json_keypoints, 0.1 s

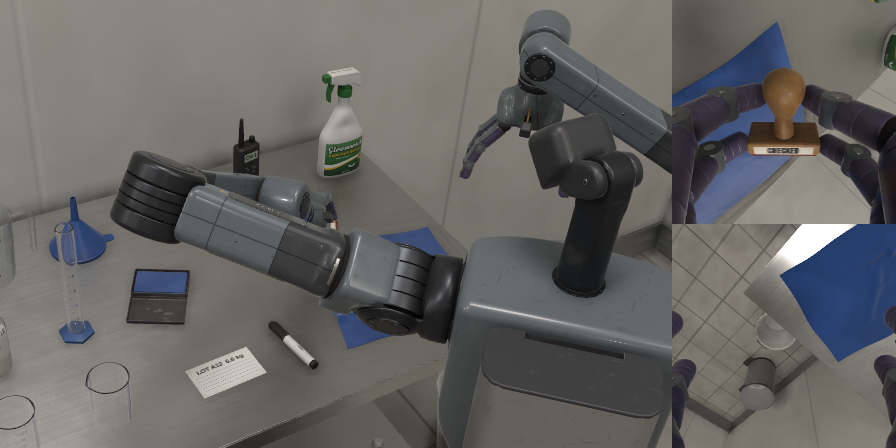R 527 95 343, 0 0 -100, 0 100 0, 151, tips 22 -87 176, 22 87 176, -22 87 176, -22 -87 176. L 544 442 99, 65 -13 -75, 75 24 61, 23, tips 22 20 176, 22 -22 176, -22 -38 176, -22 38 176. Camera -986 135 1332, 78 14 -61, 23 -97 7
{"right": {"points": [526.4, 95.2, 463.3, 526.4, 9.5, 343.3, 526.6, 180.8, 343.2], "thumb": [22.1, -87.4, 176.0], "index": [22.1, 87.2, 176.1], "middle": [-22.1, 87.2, 176.1], "ring": [-22.1, -87.2, 176.1]}, "left": {"points": [466.2, 457.2, 189.3, 560.4, 447.0, 112.6, 528.1, 436.8, 86.3], "thumb": [22.0, 20.2, 175.6], "index": [22.1, -21.9, 175.7], "middle": [-22.1, -37.9, 175.8], "ring": [-22.1, 38.3, 175.6]}}

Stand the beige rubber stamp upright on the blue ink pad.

{"left": {"points": [462.3, 468.1, 183.2, 554.7, 460.2, 105.7, 534.2, 455.4, 86.9], "thumb": [22.1, 11.8, 172.4], "index": [22.1, -9.7, 171.4], "middle": [-22.1, -24.7, 173.0], "ring": [-22.1, 25.7, 172.9]}}
